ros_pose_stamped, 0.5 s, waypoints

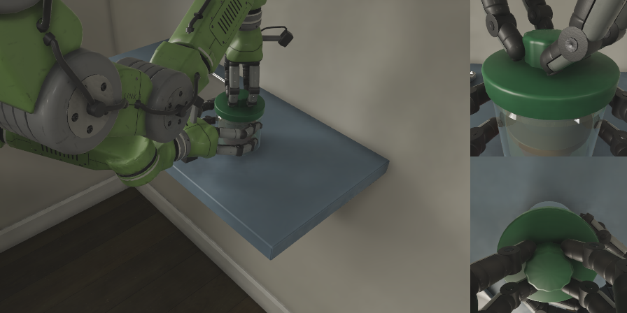R 541 -48 976, 0 1 -100, -61 -79 -1, 20, tips 19 -18 146, 18 18 146, -18 17 146, -18 -16 146. L 530 -48 916, 98 3 -19, 3 -100 0, 89, tips 19 53 147, 18 -52 147, -18 -51 146, -18 52 147. Base. Camera -22 -571 1446, 57 53 -63, 71 -70 4
right_pose: {position: {x: 0.5411, y: -0.0475, z: 0.9764}, orientation: {x: -0.946, y: 0.323, z: -0.001, w: 0.003}}
right_gripper: {position: 0.0198}
right_thumb: {thumb_x: 0.0187, thumb_y: -0.0176, thumb_z: 0.1457}
right_index: {index_x: 0.0184, index_y: 0.0182, index_z: 0.1458}
right_middle: {middle_x: -0.0184, middle_y: 0.0168, middle_z: 0.1460}
right_ring: {ring_x: -0.0184, ring_y: -0.0163, ring_z: 0.1461}
left_pose: {position: {x: 0.5295, y: -0.0480, z: 0.9160}, orientation: {x: -0.771, y: -0.014, z: -0.637, w: 0.010}}
left_gripper: {position: 0.0895}
left_thumb: {thumb_x: 0.0186, thumb_y: 0.0533, thumb_z: 0.1467}
left_index: {index_x: 0.0184, index_y: -0.0522, index_z: 0.1466}
left_middle: {middle_x: -0.0184, middle_y: -0.0510, middle_z: 0.1465}
left_ring: {ring_x: -0.0184, ring_y: 0.0522, ring_z: 0.1467}
base: {forward: 0.0000, left: 0.0000, turn_left: 0.000}

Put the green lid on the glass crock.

right_pose: {position: {x: 0.5382, y: -0.0473, z: 0.9747}, orientation: {x: -0.684, y: 0.729, z: 0.001, w: 0.001}}
right_gripper: {position: 0.0049}
right_thumb: {thumb_x: 0.0178, thumb_y: -0.0037, thumb_z: 0.1400}
right_index: {index_x: 0.0194, index_y: -0.0042, index_z: 0.1363}
right_middle: {middle_x: -0.0174, middle_y: -0.0047, middle_z: 0.1371}
right_ring: {ring_x: -0.0174, ring_y: 0.0058, ring_z: 0.1361}
left_pose: {position: {x: 0.5299, y: -0.0486, z: 0.9161}, orientation: {x: -0.774, y: -0.014, z: -0.633, w: 0.011}}
left_gripper: {position: 0.0747}
left_thumb: {thumb_x: 0.0186, thumb_y: 0.0372, thumb_z: 0.1468}
left_index: {index_x: 0.0184, index_y: -0.0251, index_z: 0.1450}
left_middle: {middle_x: -0.0184, middle_y: -0.0249, middle_z: 0.1448}
left_ring: {ring_x: -0.0184, ring_y: 0.0263, ring_z: 0.1452}
base: {forward: -0.0006, left: -0.0001, turn_left: 0.000}
